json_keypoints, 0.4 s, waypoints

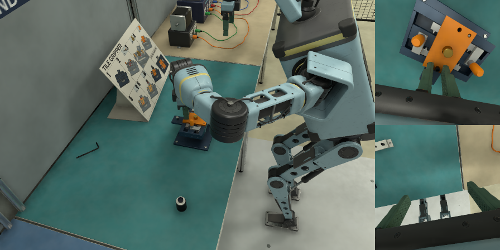R 409 -139 256, 0 0 -100, 0 -100 0, 110. L 487 276 91, 0 0 -100, -24 97 0, 17. Base. Camera 176 1073 880, 26 -66 -70, -95 -30 -7
{"right": {"points": [409.4, -139.0, 375.6, 409.4, -74.0, 255.6, 409.4, -204.0, 255.6]}, "left": {"points": [486.6, 275.2, 210.8, 482.2, 293.6, 90.9, 491.0, 257.7, 90.8]}, "base": [0.0, 0.0, 0.000]}

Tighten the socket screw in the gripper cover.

{"right": {"points": [409.4, -139.1, 375.9, 409.4, -74.1, 255.9, 409.4, -204.1, 255.9]}, "left": {"points": [487.6, 275.4, 209.9, 470.4, 283.5, 90.0, 504.0, 268.1, 89.9]}, "base": [-0.9, 0.4, 0.000]}
